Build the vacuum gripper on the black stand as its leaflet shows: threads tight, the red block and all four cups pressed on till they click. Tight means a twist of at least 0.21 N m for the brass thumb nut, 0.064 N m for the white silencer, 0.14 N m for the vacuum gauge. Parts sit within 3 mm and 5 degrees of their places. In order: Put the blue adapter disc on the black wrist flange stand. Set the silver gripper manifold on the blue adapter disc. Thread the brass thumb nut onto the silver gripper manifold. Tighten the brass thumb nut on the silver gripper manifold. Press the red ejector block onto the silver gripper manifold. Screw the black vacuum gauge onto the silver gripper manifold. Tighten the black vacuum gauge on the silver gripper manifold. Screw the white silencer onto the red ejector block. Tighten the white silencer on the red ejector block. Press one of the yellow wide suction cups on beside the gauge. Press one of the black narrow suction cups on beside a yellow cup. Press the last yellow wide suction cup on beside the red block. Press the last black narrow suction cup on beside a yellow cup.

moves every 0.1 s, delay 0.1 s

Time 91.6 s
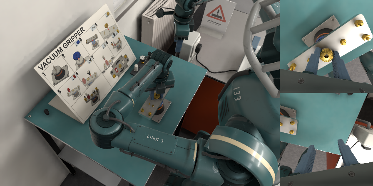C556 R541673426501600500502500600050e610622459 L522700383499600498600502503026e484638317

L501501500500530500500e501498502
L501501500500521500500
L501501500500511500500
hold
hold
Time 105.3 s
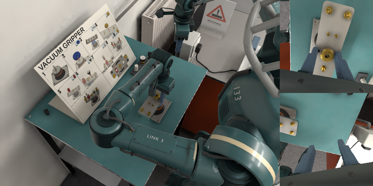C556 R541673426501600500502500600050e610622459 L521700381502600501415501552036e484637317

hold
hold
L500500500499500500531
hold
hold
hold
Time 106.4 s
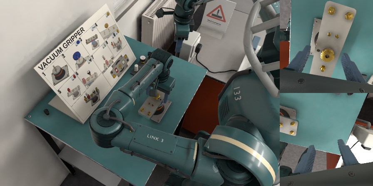C556 R541673426501600500502500600050e610622459 L521700381502600500415502552067e484638318

L500505500e500499500
L500506501
L500505501
hold
hold
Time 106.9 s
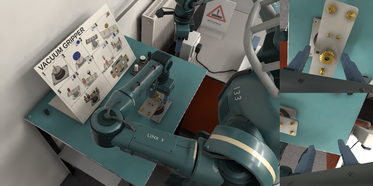C556 R541673426501600500502500600050e610622459 L521702381502600500415502552067e484638318

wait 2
L499500500500500500496
hold
L500500500500500500496
hold
L500500500500500500496
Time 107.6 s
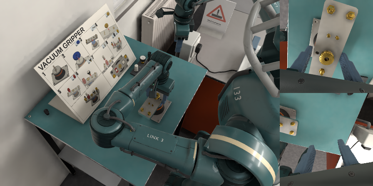C556 R541673426501600500502500600050e610622459 L520702381502600500415502552060e484638318

hold
L500500500500500500496
hold
hold
hold
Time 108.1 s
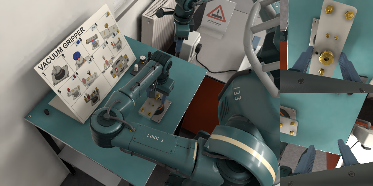C556 R541673426501600500502500600050e610622459 L520702381502600500415502552056e484638318

L500500500500499500500
L500500500500497500500
hold
hold
L500500500500500500515
L500500500500500500507
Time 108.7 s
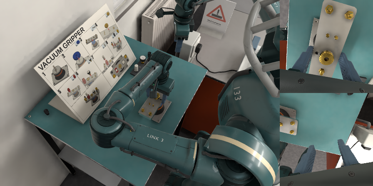C556 R541673426501600500502500600050e610622459 L520702381502600500413502550056e484638318

hold
hold
hold
L501499500500498500500
L501497501500496500500
L500495501500494500500
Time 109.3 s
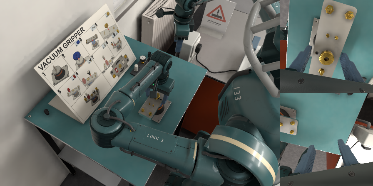C556 R541673426501600500502500600050e610622459 L521702381502600500412502548063e484638318

L500494500500493500500
L500495500501494500500
L500497500501495500500
L499498500500497500500
hold
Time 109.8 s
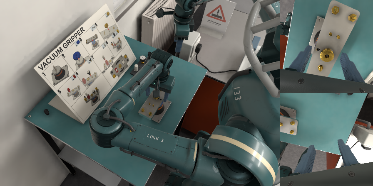C556 R541673426501600500502500600050e610622459 L521700381502600501408501539063e484637317

L500500500
hold
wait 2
L500501500500500500495
hold
L500500500500500500495
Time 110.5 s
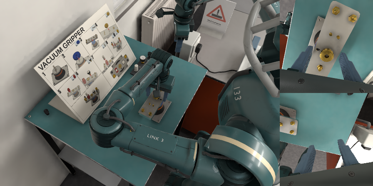C556 R541673426501600500502500600050e610622459 L521700381502600501408501538058e484637318

hold
L500500500500500500495
hold
L500500500500500500495
hold
